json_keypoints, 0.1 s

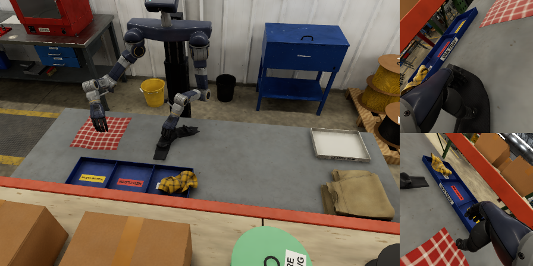R 595 -263 164, 12 7 -99, 86 50 14, 60, tips 15 9 124, 21 84 126, 4 84 125, -12 85 122, -27 87 109. L 466 71 23, 0 0 -100, -87 49 0, 69, tips 15 -5 125, 21 -89 125, 4 -89 125, -12 -90 122, -27 -88 110. Base. Camera 1600 467 1183, -70 -12 -70, -16 99 -2
{"right": {"points": [580.8, -270.9, 283.3, 560.9, -282.5, 158.9, 629.4, -242.8, 169.9], "thumb": [15.2, 9.4, 124.1], "index": [20.8, 84.2, 125.6], "middle": [4.2, 84.5, 125.2], "ring": [-12.3, 84.9, 121.9], "little": [-27.1, 87.2, 108.8]}, "left": {"points": [466.1, 71.4, 142.7, 427.5, 93.6, 22.7, 505.1, 49.4, 22.8], "thumb": [14.7, -4.6, 124.6], "index": [21.0, -89.1, 125.5], "middle": [3.6, -88.7, 125.3], "ring": [-12.4, -89.7, 121.8], "little": [-26.9, -87.9, 109.5]}, "base": [0.0, 0.0, 0.000]}

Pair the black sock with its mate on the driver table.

{"right": {"points": [580.8, -271.1, 283.2, 560.6, -282.8, 158.8, 629.6, -242.8, 169.9], "thumb": [14.7, 8.8, 124.5], "index": [20.7, 84.4, 125.6], "middle": [4.2, 84.8, 125.3], "ring": [-12.4, 85.6, 121.8], "little": [-27.1, 87.3, 108.8]}, "left": {"points": [466.2, 71.4, 137.9, 427.4, 93.7, 17.9, 505.3, 49.4, 17.9], "thumb": [14.8, -4.3, 124.6], "index": [21.0, -89.2, 125.5], "middle": [3.7, -88.9, 125.3], "ring": [-12.3, -89.3, 121.8], "little": [-27.7, -91.6, 108.1]}, "base": [-0.1, 0.0, 0.000]}
